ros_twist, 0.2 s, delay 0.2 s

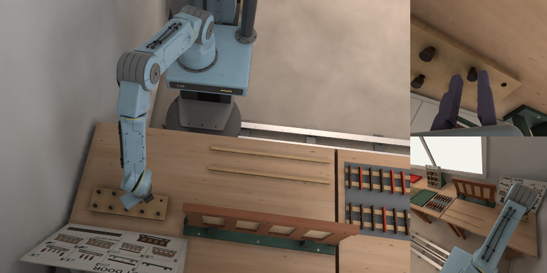R 636 -94 43, -1 0 -100, -71 71 1, 21. Base. Camera 940 180 1287, -40 -8 -91, -14 99 -2

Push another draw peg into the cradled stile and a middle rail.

twist: {linear: {x: 0.000, y: 0.000, z: -0.002}, angular: {x: 0.00, y: 0.00, z: 0.00}}
gripper: {position: 0.000}
cmd_vel: {linear: {x: 0.000, y: 0.000}, angular: {z: 0.00}}
